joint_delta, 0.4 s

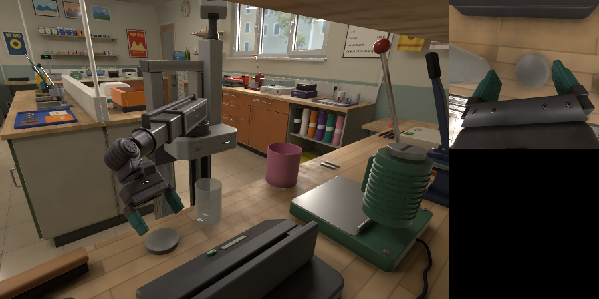R joints 49 83 83 44 -72 108, 550 -390 58, 70 20 -68, 27 -96 0, 94. Torso joints 563. Camera 1009 -558 414, -74 57 -36, 61 79 2

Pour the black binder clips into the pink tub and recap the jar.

R477509509465532551500
